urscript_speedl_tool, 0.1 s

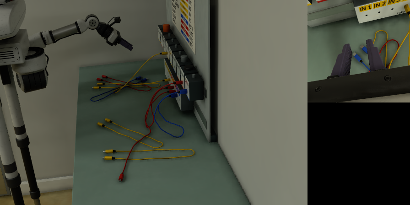R -162 676 2068, 76 65 11, 14 0 -99, 28. Base. Camera 871, -3 43 90, 100 6 0

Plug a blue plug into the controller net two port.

speedl(in_tool([0.012, 0.016, 0.028, 0.47, 0.00, -0.40]), a=5)
rq_move(191)
set_base([0.000, 0.000, 0.00])
